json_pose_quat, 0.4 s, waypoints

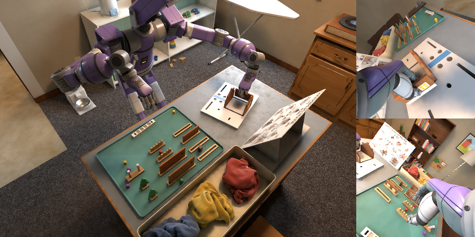R 465 -236 1092, 0 0 -100, 97 26 0, 41, tips 15 19 124, 21 75 126, 4 75 126, -13 75 122. L 573 356 888, 4 15 -99, -30 95 13, 3, tips 15 -38 125, 24 -56 126, 7 -56 125, -10 -42 56. Base. Camera 1129 -558 1816, -52 39 -76, 61 79 -1
{"right": {"position": [0.465, -0.236, 1.092], "rotation": [0.001, -0.609, -0.793, 0.000], "gripper": 0.041, "thumb": [0.015, 0.019, 0.124], "index": [0.021, 0.075, 0.126], "middle": [0.004, 0.075, 0.126], "ring": [-0.013, 0.075, 0.122]}, "left": {"position": [0.573, 0.356, 0.888], "rotation": [0.029, -0.148, 0.986, 0.072], "gripper": 0.003, "thumb": [0.015, -0.038, 0.125], "index": [0.024, -0.056, 0.126], "middle": [0.007, -0.056, 0.125], "ring": [-0.010, -0.042, 0.056]}, "base": [0.000, 0.000, 0.000]}

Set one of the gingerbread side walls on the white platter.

{"right": {"middle": [0.004, 0.074, 0.126]}, "left": {"position": [0.575, 0.349, 0.885], "rotation": [0.029, -0.149, 0.986, 0.072], "gripper": 0.000, "thumb": [0.017, -0.056, 0.118], "index": [0.022, -0.048, 0.123], "middle": [0.005, -0.047, 0.122]}}
